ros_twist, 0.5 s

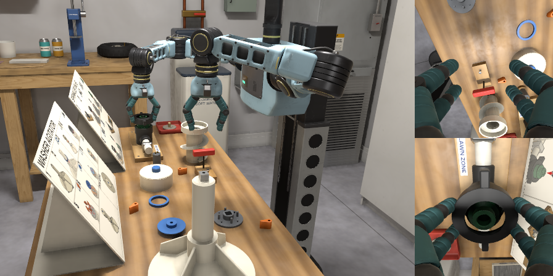R 495 -119 122, 1 0 -100, 100 0 1, 62, tips 19 -38 130, 19 41 131, -19 40 131, -19 -37 131. L 370 300 229, 0 -1 -100, 97 -25 0, 59, tips 19 38 131, 19 -38 131, -19 -38 131, -19 38 131. Base. Camera 636 1230 568, -26 -89 -37, -96 27 2

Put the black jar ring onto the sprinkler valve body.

right_twist: {linear: {x: 0.000, y: 0.001, z: -0.021}, angular: {x: 0.00, y: 0.00, z: 0.00}}
right_gripper: {position: 0.048}
right_thumb: {thumb_x: 0.000, thumb_y: 0.000, thumb_z: 0.000}
right_index: {index_x: 0.000, index_y: 0.000, index_z: 0.000}
right_middle: {middle_x: 0.000, middle_y: 0.000, middle_z: 0.000}
right_ring: {ring_x: 0.000, ring_y: 0.000, ring_z: 0.000}
left_twist: {linear: {x: 0.000, y: 0.000, z: 0.000}, angular: {x: 0.00, y: 0.00, z: 0.00}}
left_gripper: {position: 0.060}
left_thumb: {thumb_x: 0.000, thumb_y: 0.000, thumb_z: 0.000}
left_index: {index_x: 0.000, index_y: 0.000, index_z: 0.000}
left_middle: {middle_x: 0.000, middle_y: 0.000, middle_z: 0.000}
left_ring: {ring_x: 0.000, ring_y: 0.000, ring_z: 0.000}
cmd_vel: {linear: {x: 0.000, y: 0.000}, angular: {z: 0.000}}
